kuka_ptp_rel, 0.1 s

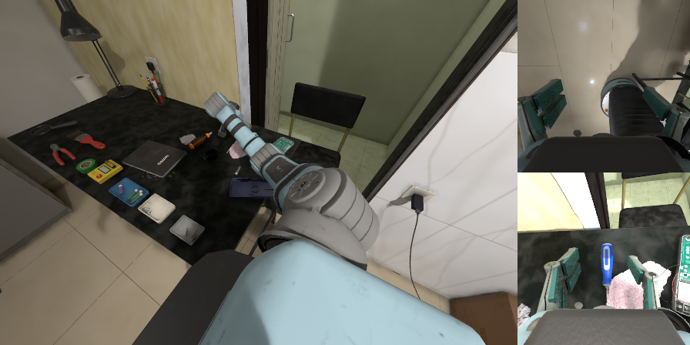R joints 42 38 70 -8 -91 67, 469 -615 83, 16 -68 -71, -99 -8 -15, 80. L joints 70 0 46 0 -115 0, 552 212 92, 0 0 -100, 0 -100 0, 120. Torso joints 253. Camera 59 -68 531, 33 -57 -75, -87 -50 0

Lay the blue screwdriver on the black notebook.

R: PTP_REL {A1 -0.02, A2 -0.41, A3 -2.51, A4 -0.43, A5 2.16, A6 0.72}
R: GRIP(42.1)
L: PTP_REL {A1 0.08, A2 -0.05, A3 -0.17, A4 -0.04, A5 0.08, A6 0.03}
